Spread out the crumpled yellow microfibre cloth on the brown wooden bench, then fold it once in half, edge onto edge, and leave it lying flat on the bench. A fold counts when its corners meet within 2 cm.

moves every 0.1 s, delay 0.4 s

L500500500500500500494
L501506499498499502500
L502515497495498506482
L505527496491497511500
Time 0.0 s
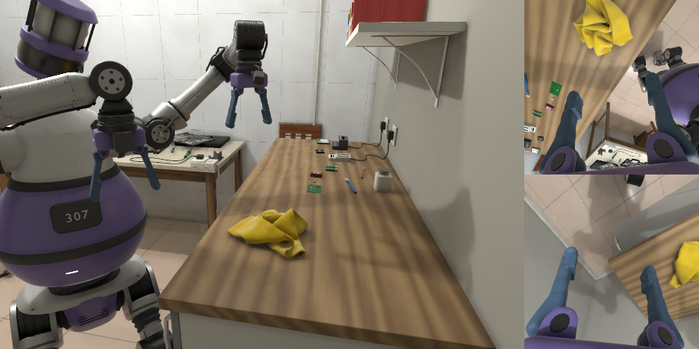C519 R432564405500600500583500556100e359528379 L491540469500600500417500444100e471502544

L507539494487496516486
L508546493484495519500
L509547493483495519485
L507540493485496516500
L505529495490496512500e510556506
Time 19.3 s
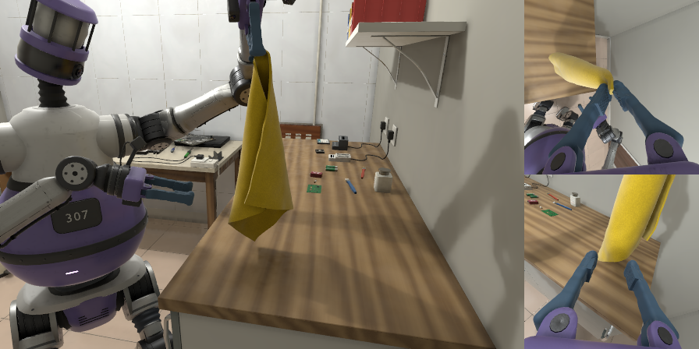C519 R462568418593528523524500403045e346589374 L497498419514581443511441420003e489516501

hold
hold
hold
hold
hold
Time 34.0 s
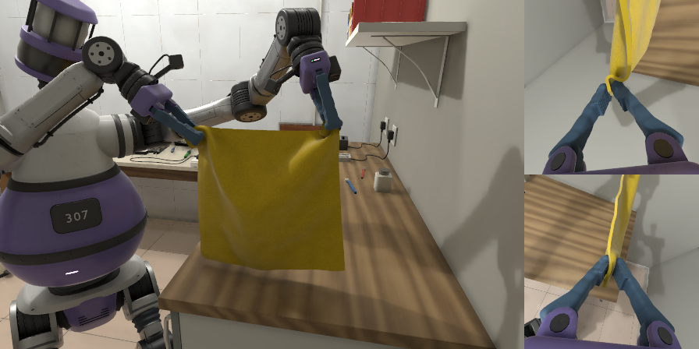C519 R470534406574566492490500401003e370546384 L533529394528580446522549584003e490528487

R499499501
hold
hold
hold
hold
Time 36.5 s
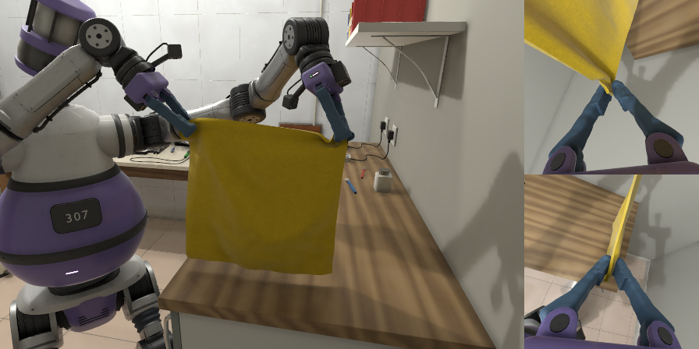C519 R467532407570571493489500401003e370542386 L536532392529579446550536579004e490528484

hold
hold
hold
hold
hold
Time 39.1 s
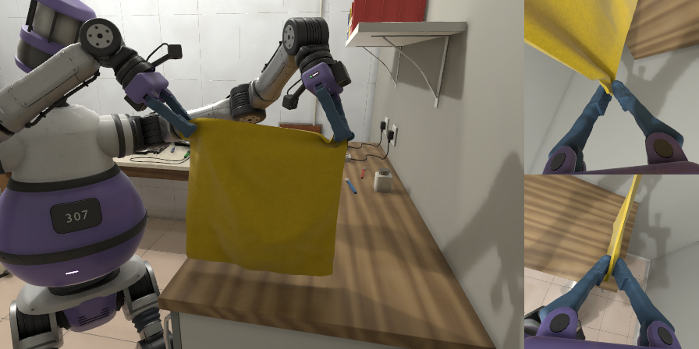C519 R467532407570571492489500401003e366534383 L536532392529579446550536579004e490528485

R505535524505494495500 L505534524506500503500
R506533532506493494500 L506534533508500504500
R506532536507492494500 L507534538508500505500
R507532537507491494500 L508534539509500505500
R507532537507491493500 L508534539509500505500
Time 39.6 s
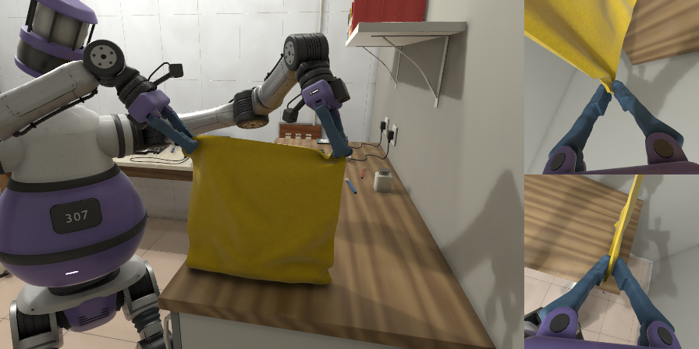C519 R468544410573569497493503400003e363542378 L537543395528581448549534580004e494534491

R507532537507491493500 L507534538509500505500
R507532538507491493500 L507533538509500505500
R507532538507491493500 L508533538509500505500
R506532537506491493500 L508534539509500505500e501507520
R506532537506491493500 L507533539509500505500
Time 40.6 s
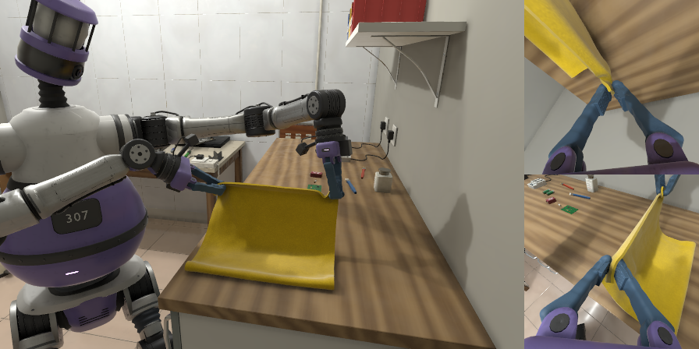C519 R476580450581545536528525407003e368577387 L545579437513597477545515588004e498547516

R506530535506492493500e506512519 L507530536508500504500
R505526529505493494500e506508517 L506526530507500503500
R503519521504495496520e505504513 L505519521505500503519
R502510512502497498500e503500507 L503511515504500502500
R501503504501499499540 L502505512502500500540
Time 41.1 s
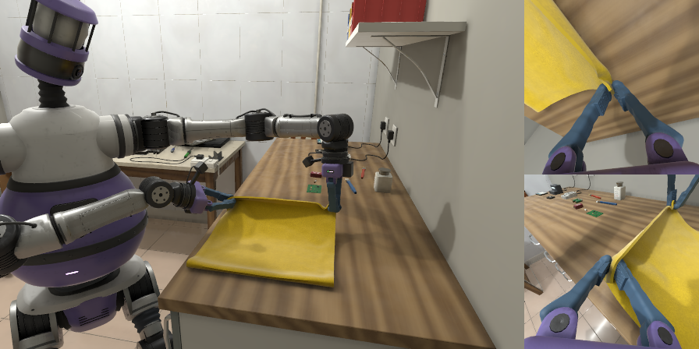C519 R480597470579530554546531417003e370589398 L549597457503600493544505590004e497552523

R500498500500500500530 L502503512500500500540
R500498499 L502502511500500500525
R499496497500500500500 L503501513
R496490496 L504500518
R493483495 L504498524
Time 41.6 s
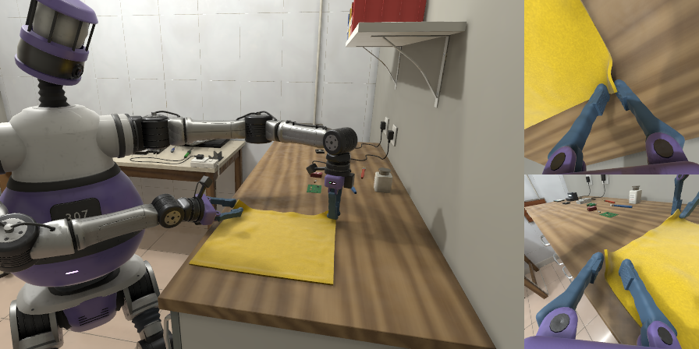C519 R482603478576522561553533422045e372590402 L552605468500600500544500590033e497553526

R492478493 L505495528
R494476493 L504484520
R496477496500500500504 L501469503500500500504
R497483489497503504500 L496468481499500498500
R496491475494508510508e498489488 L491478462498499495506
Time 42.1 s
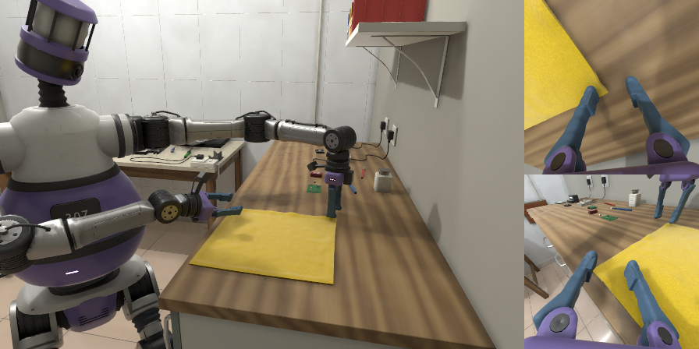C519 R480598476576522560553533421045e370590398 L554605478500600500544500590045e495553533

R495498465491511514500 L488488450498499493500
R495502461490512515504 L488495446497498492504e504495480
R495503460490513515500 L488499446496498492500
R494503460490513515504 L487498446496499492504
R494503460490513516500 L487499446496499492500
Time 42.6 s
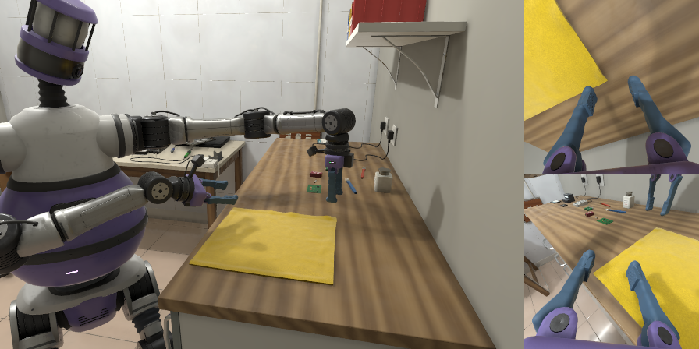C519 R477589468578534553543532416053e369584393 L552592470505600498543500590053e496551529

R494504461490513516504 L488499446496498492504
R494503461489513516500 L488498446496498492500
R493503460489513516504 L487498446496498492504
R493502462490512515500 L488498448496499492500e498495466
R493502465491511514500 L489499452497499492500
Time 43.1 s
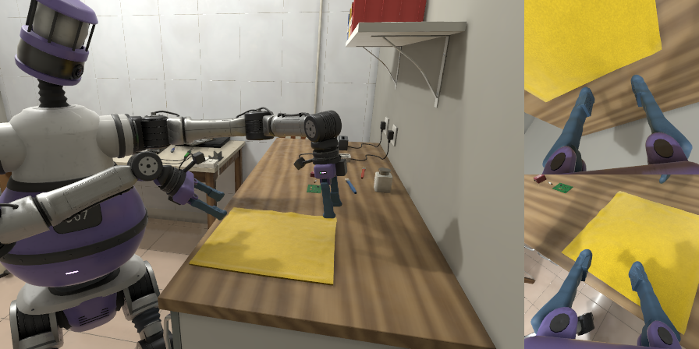C519 R473590445573564525512523404065e369572387 L545591440521598492540499591064e498550514

R494502471492510512500 L491498461497499494500
R496502479494507508500 L493499472498499496500
R498501489497504504500 L497500485499499497500
R499500496499502502500 L499500494
hold
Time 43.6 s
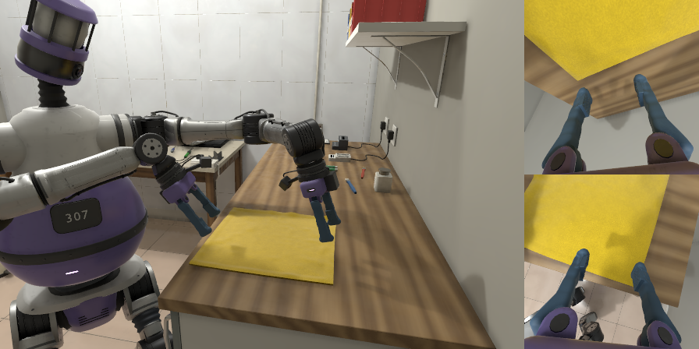C519 R469592425554584496485505401069e372560387 L538590412535593486538500593069e496548495

L500500501499501500500
hold
R501500500500500500487 L500500500500500500487
R499504498 L499505497499500497500
R497511496500501500473 L496514493497501493473
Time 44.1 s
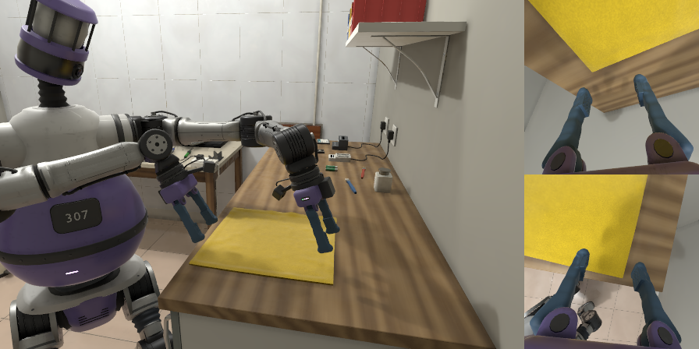C519 R468592420549587490479500402069e373559388 L536590406538591485537500593069e496548492

R495520494 L494524490496502490500
R495526494500502500500 L494531489496502489500
R496526495 L496530492497501492500
R498524498500500500490 L498526497498501497490
R499517500 L500517499
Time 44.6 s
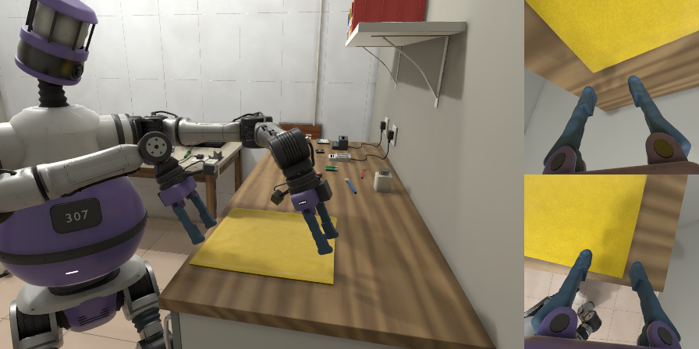C519 R468595419549587489479500402043e371561386 L535594404544588482538500593042e496551493

R500508500500500500500 L500508501
R500502500 L500502500
hold
hold
R500502500500500500490 L501502500500500500490
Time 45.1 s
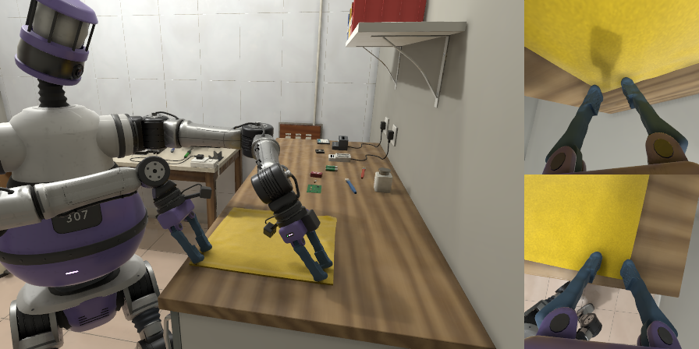C519 R466607418549587489477500403032e370567385 L534607402551583478540500592032e496556494

hold
hold
hold
R500502500500500501497 L500502500501500500497
hold
hold
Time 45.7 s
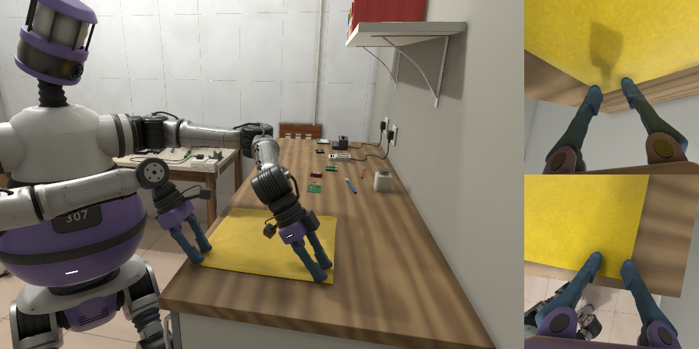C519 R466607418549586489477500403026e369567385 L534607402552583477540500592023e496556494

R500502499500500500490 L501501500500499501490
L501502500
L501502500500500500500
L500501500
hold
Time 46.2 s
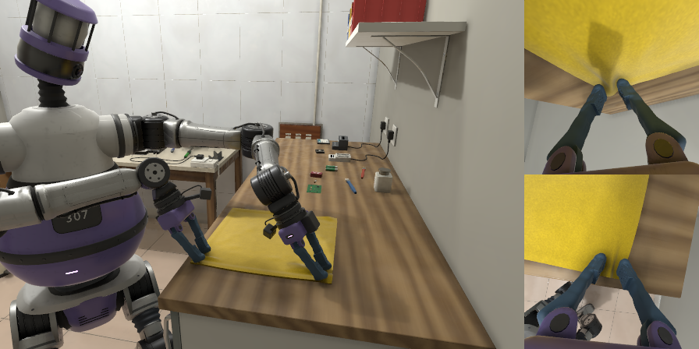C519 R466607418549587489477500403015e370567385 L534607402552583478540500592015e496556493

hold
R500501500500500500495 L501501500500500500495
R500502500500500500495 L501502500500500500495
R500502500500500501495 L500502500500500500495
hold
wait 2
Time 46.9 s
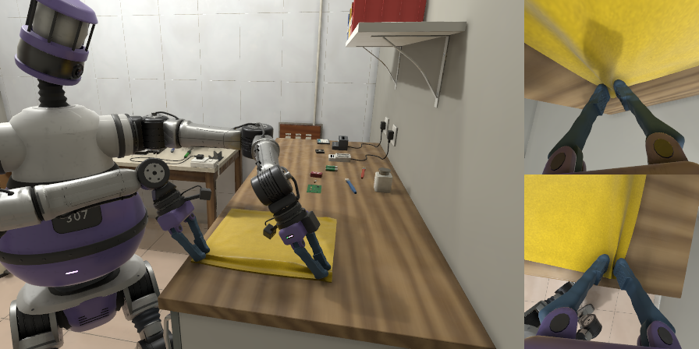C519 R466607418549586489477500403010e369567385 L534607402552583478539500592009e496556493

hold
R500502499500500500490 L501502500500500500490
hold
hold
hold
hold
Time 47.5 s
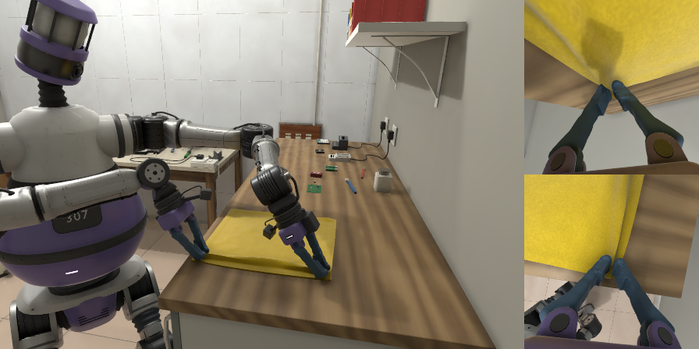C519 R466607418549587489478500403003e370567385 L534607402552583478539500592003e496556493

R501501501 L501501502
R502495506503500501500 L502495506
R503487512507499501500 L503487512
R504478518511497501500e502498503 L504478518e503488518
R504471523513497501500 L505471523
R505470524513497501500 L505470524
R506472523513496501500 L505473523
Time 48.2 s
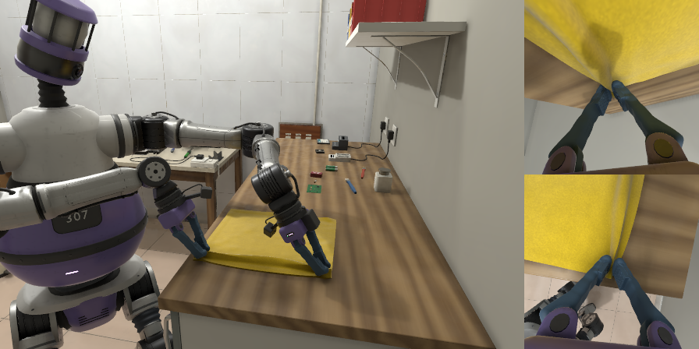C519 R467605420548587493478505403003e370566386 L534605404552583478539500592003e497555496

R504478518511497501500 L504479517
R502485512507498501500 L503484511
R501492506503499500500 L502493506
L501498502
hold
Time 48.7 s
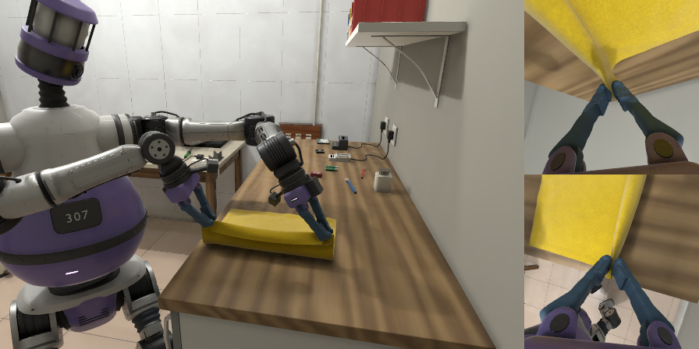C519 R470590432546587517484527405003e374563390 L537590416552583477539501592003e498550508

hold
hold
hold
hold
hold
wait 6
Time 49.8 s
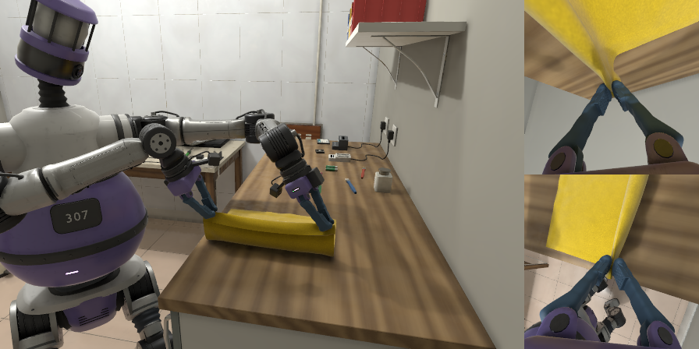C519 R470588434546587519485529406003e375563391 L537588418552583478539500592003e498549509

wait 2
R501499507503498496500 L502499507502499504500
R503497516506496491500 L504497516503498508500
R505496524509495486500 L506495526504496512500
R505495530512493483500 L508495532505495516500
R505497532513492481500 L508498533505495517500
R505500531513492481500 L508502532505495516500
R504506529511493483500 L507509530505495514500
R504511527509495486500 L507515528504496511500
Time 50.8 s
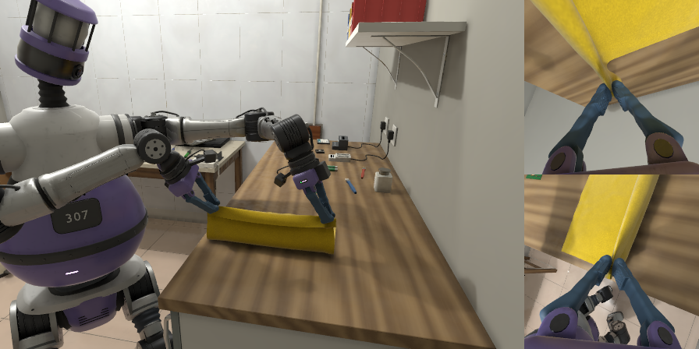C519 R472586444559573534499542409003e372571389 L540586428537592485534501594003e498548512

R504517525507496489500 L507520525503497509500
R503520523507496490500 L507524523503497509500
R503522521506495491500 L506526521503497508500e500504504
R503521520506496491500 L506526520503498507500
R502518517505497492500 L505522517502498506500
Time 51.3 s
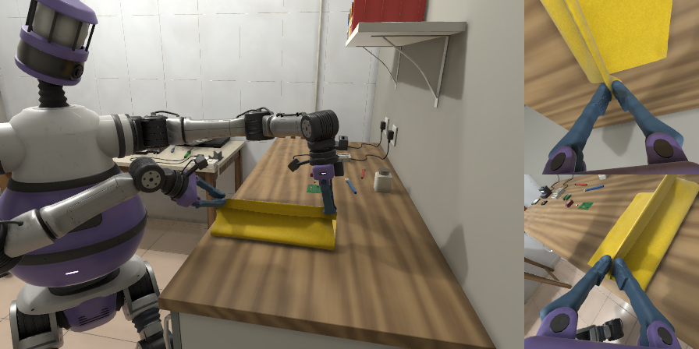C519 R475591459572546552523555420003e367589393 L544592444514599495527501596003e498550516

R501513513504497494532 L504517513502498505532
R500503508 L503508507
R499492503501499499540 L502500502500500500540
R499487500500500500540 L500497500500500500540
R500488500500500500527 L500497499500500500534
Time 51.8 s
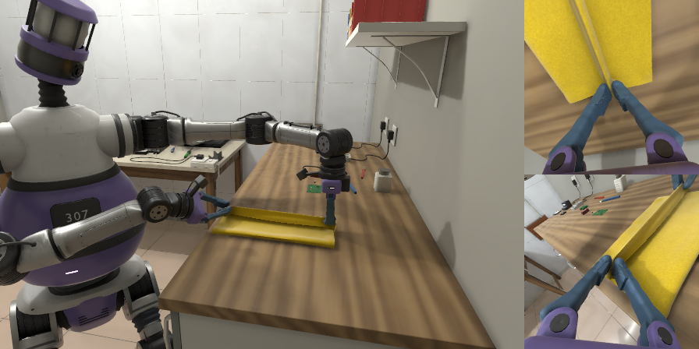C519 R477600468575528560537558427005e365600400 L546604454500600500522500598003e498553518

R501495501 L500501501
R501502503500500500491 L501504504500500500495
R501504507 L503503511
R502503510500500500479 L504501518500500500482
R503503512 L505499524
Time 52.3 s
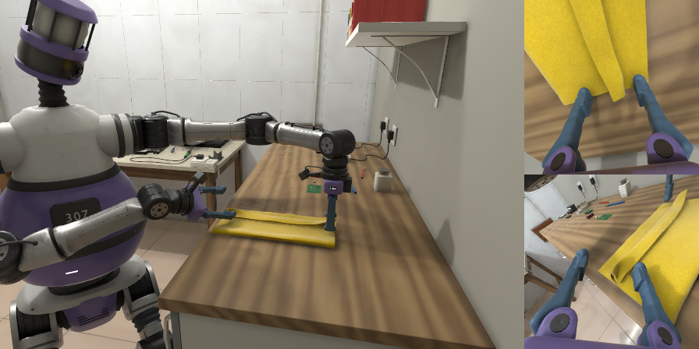C519 R476596469574527561538558428071e366598400 L547604455500600500522500598070e498553518

R502501513500500500490 L505498526500500500492
R499495509 L502491522
R494486504500500500504 L498483513501500500504
R487474495 L492472497
R481464487500500500519 L486464483500500500516
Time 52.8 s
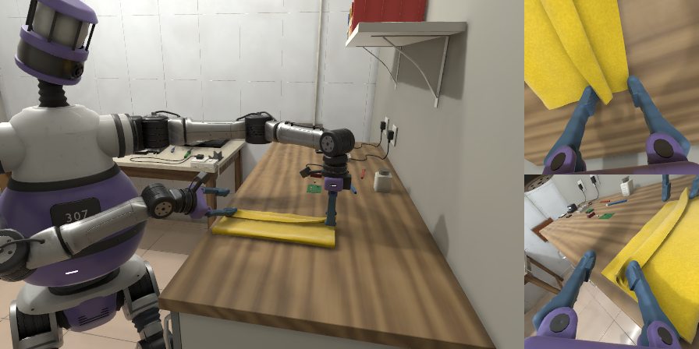C519 R477597475574527561538558428042e367599404 L549604465500600500522500598042e497553526

R478461482 L481461473
R477464481500499501514 L481463469500500500514e502486481
R478467481 L481466467
R480469483500500500507 L482469469500500501507
R484476487 L486477477
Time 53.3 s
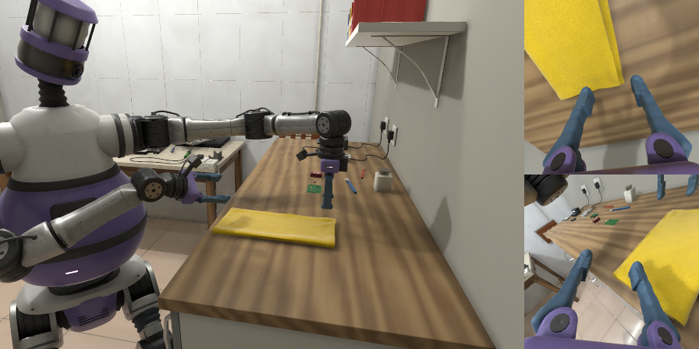C519 R470582471575527561538558428061e365596398 L544589462500600500522500598061e497550525

R489483491 L491484485500500500500
R495492496 L496492492
R499498499
hold
hold
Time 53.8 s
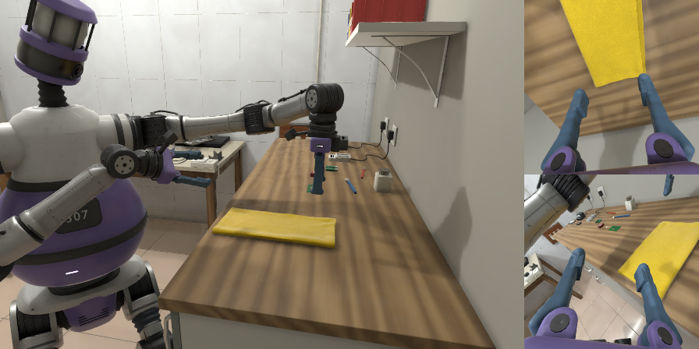C519 R460568463574528561537558428081e362592389 L535574448500600500522500598080e497544514

hold
hold
L500500500
hold
hold
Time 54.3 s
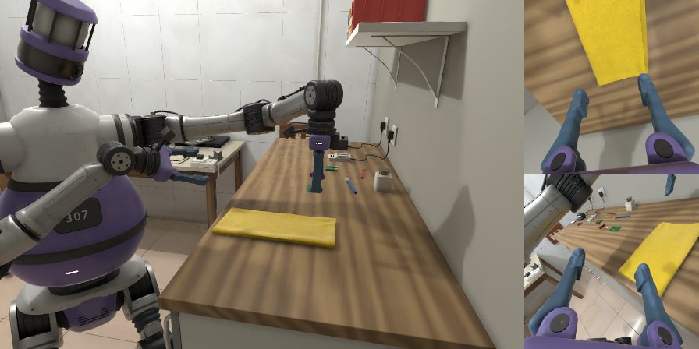C519 R459567463574528561538558428081e362591388 L535573447500600500522500598080e497543513

hold
hold
hold
hold
hold
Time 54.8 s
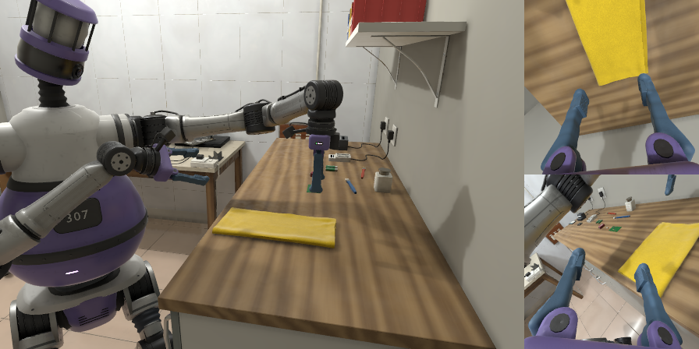C519 R459567463574528561538558428081e362591388 L535573447500600500522500598080e497543513

done
